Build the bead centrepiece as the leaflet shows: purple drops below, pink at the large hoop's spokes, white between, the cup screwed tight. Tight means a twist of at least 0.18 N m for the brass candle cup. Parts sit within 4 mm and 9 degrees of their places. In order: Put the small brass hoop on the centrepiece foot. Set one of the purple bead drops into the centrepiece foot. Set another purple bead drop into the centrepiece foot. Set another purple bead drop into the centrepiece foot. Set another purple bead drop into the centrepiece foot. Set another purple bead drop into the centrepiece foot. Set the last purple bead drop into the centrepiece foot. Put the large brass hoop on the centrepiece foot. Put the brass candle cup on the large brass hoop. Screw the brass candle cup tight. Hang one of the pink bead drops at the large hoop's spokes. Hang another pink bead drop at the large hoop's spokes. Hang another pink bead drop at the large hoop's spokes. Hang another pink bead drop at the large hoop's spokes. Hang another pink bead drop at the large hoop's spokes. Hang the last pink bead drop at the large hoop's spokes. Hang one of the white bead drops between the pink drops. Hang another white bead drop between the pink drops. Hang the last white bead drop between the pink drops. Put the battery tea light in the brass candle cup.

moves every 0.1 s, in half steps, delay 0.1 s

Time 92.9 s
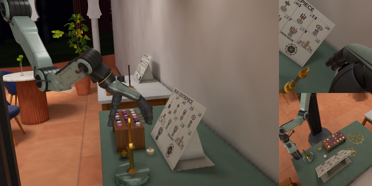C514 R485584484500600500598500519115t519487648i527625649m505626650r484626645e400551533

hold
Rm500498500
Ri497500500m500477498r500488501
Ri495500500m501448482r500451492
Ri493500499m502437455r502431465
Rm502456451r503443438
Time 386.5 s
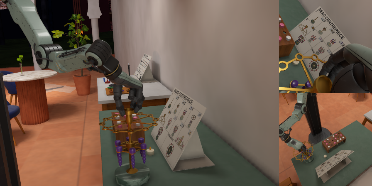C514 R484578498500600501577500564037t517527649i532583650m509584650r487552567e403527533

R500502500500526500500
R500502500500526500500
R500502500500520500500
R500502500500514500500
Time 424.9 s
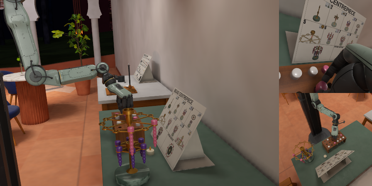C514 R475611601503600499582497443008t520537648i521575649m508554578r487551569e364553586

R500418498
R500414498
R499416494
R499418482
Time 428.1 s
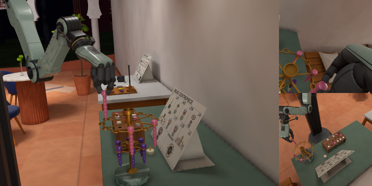C514 R464555484502600499582498443008t520537648i521575649m508554578r487551569e384544551

R496518490
R498510500
hold
hold
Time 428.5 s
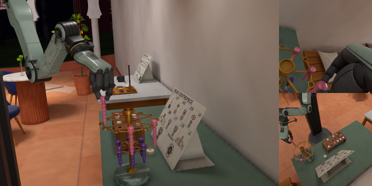C514 R464559481502600499582497443008t520537648i521575649m508554578r487551569e383544550

R502504500
R502510500
R500518500
R498524502
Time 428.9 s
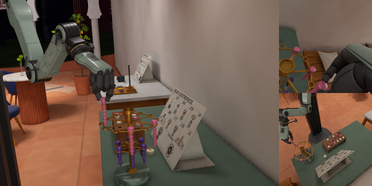C514 R464560481502600499582497443008t520537648i521575649m508554578r487551569e383544550

R500530500
R500536500
R500538500
R498538500
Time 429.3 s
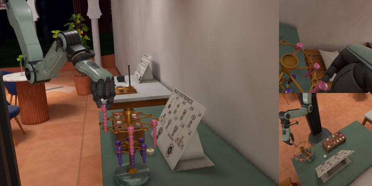C514 R464568481502600499582497443008t520537648i521575649m508554578r487551569e381545552

R498538500
R498538500
R498538502
R498538502
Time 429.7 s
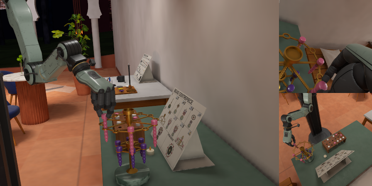C514 R464576481502600499582497443008t520537648i521575649m508554578r487551569e379547555

R500532500
R500526500
R500520500
R500512502
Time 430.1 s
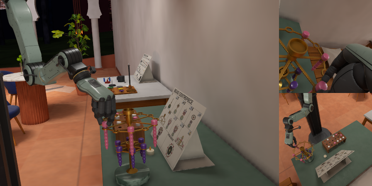C514 R464583481502600499582497443008t520537648i521575649m508554578r487551569e378548556

R498504502
hold
hold
hold
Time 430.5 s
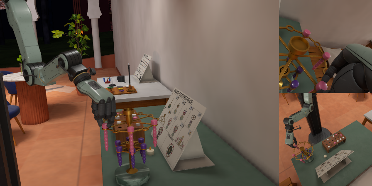C514 R463584481502600499582497443008t520537648i521575649m508554578r487551569e377548557

Rt500502500i500498500
Rt499500500i500499500
R500500500t500499500i500501500
hold
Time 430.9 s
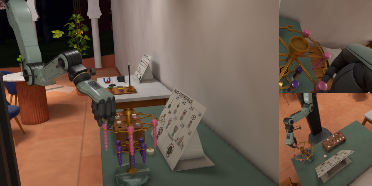C514 R463584481502600499582497443009t519536648i521575650m508554578r487551569e377548557

Rt501499500i500501500
Ri500501500
Rt500495500i499505500m500500501r500500501
Rt500494500i499506500m500498504r500499505
Ri499505500m500498505r500499506
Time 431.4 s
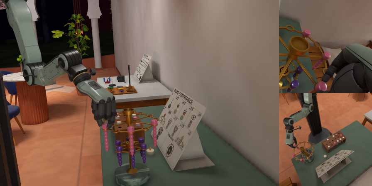C514 R463584481502600499582497443012t520534648i521578650m508554578r487551569e377548557

Rm500500503r500499506
Rt500499500i500501500m500500503r500499505
Ri500501500r500499504
Rm500500503
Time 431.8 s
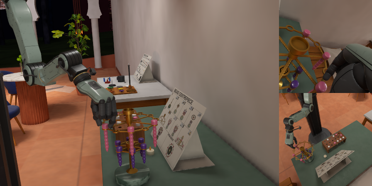C514 R464584481502600499582497443019t520529648i520583650m508552583r487549577e377548557

Rm500500503
hold
Rm500500503
Rm500500503
R500494500t500499500m500501502
R500486500m500501502
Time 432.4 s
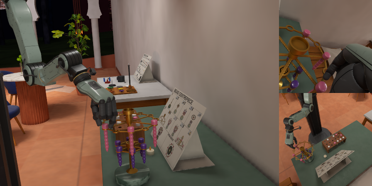C514 R464584481502600499582497443019t520529648i520584650m508551588r487548579e377548557

R500472502t500499500i500501500
R500454502
R504446515
R510448541
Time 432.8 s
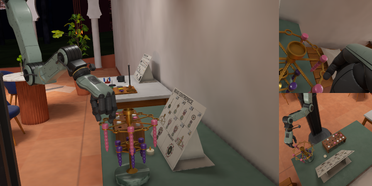C514 R463578482503600498582497443021t520528648i520585650m508552590r487548579e378547556

R514462563
R516480576
R517492582
R519498582
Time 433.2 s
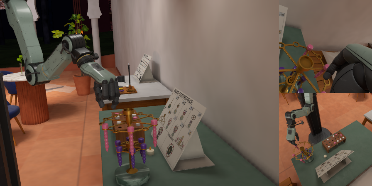C514 R466570494503600498582497443021t520528648i520585650m508552590r487548579e378549560

R519500582
R517500584
R518504586
R520506586
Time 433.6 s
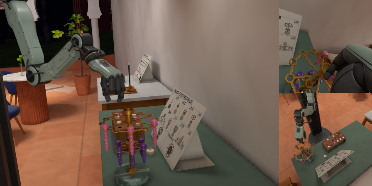C514 R470569513503600498582497443021t520528648i520585650m508552590r487548579e375551568

R519508584
R521510582
R521514582
R521516582
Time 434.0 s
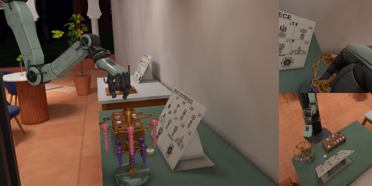C514 R475571532502600498582497443021t520528648i520585650m508552590r487548579e373552575

R519522580
R516528578
R516536574
R515540571
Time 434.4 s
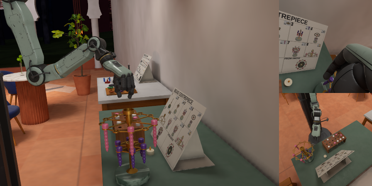C514 R479576550502600498582497443021t520528648i520585650m508552590r487548579e372552579

R517544570
R517546570
R517548568
R515550567
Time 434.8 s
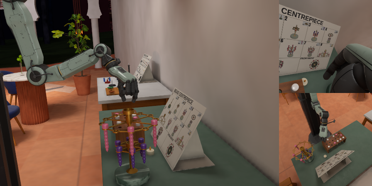C514 R483586566502600498582497443021t520528648i520585650m508552590r487548579e371553582

R514552565
R514554563
R514556561
R514556561
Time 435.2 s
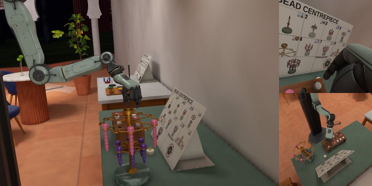C514 R486598580502600498582497443021t520528648i520585650m508552590r487548579e372552585

R510558549
R504560528
R502552512
R500534502
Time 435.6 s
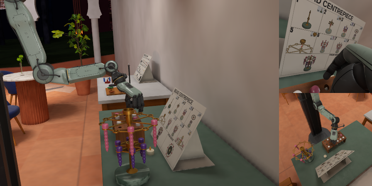C514 R488611591502600498582497443021t520528648i520585650m508552590r487548579e375552587

R498516500
R498506500
hold
hold
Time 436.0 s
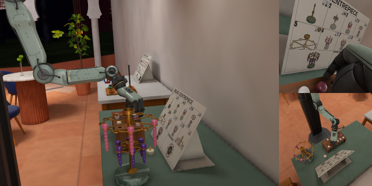C514 R488616591502600498582497443021t520528648i520585650m508552590r487548579e375552587

R500502498i500499500
R500504498t500502500i500498500m500500499
R500504500t500506499i500495499m500500496r500500497
R500504500t500501500i500498500m499500500r500500501
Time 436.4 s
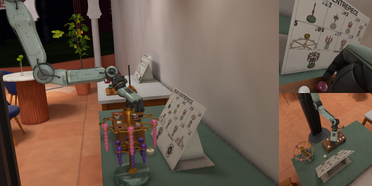C514 R488616591503600499582497443020t520529648i520584650m508552589r487548579e375552587

Rt500502500i500498500m500500501r500500501
Rt500504500i500496500m500500498r500501498
Rm500500496r500500496
Rt500505499i500496499m500500496
Rt500505499i500496499m500500496r500500497
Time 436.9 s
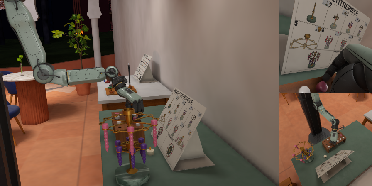C514 R488616591502600499582497443013t520533648i520579649m508552586r487549577e375552587

Rm500500496r500500497
Ri500498500m500500496r500500497
Rt500503500m500500497r500501497
Rm500501497r500501497
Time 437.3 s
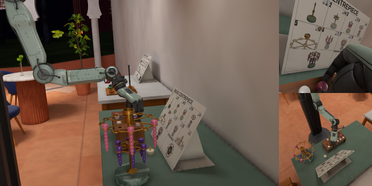C514 R488617591502600499582497443009t520536648i521575649m508552581r487549573e375552587

Rt500504500i500498500r500501498
Ri500497500r500501498
Rt500504499
Rt500505499i500496499
hold
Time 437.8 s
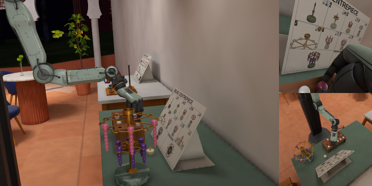C514 R488616591502600499582497443008t520537648i521575649m508553578r487551569e375552587

hold
R500494500t500505499
R500482500
R502460500i501496499
R500440500
R498426500
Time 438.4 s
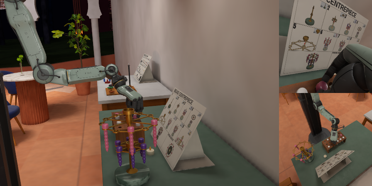C514 R488612591503600499582497443008t519537648i521575649m508553578r487551569e375552587

R498418500
R499414496
R503414491
R505418481
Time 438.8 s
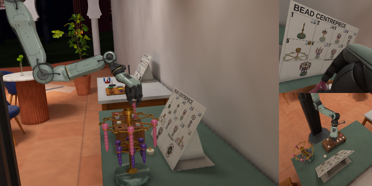C514 R488594591503600499582497443007t519537648i521575649m508553578r487551569e375552587

R507422470
R514428457
R516436447
R517444439
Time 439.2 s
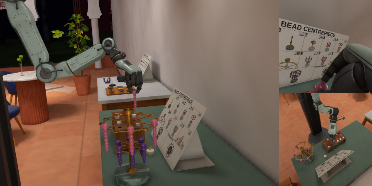C514 R489577584503600499582497443007t519537648i521575649m508553578r487551569e380550586

R518448432
R517454428
R515458427
R517462426
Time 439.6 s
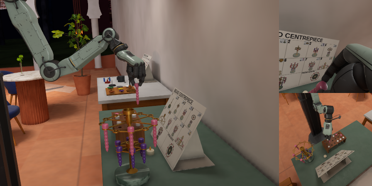C514 R493566570502600499582497443007t519537648i521575649m508553578r487551569e387548583

R516464425
R518468422
R518472422
R518478420
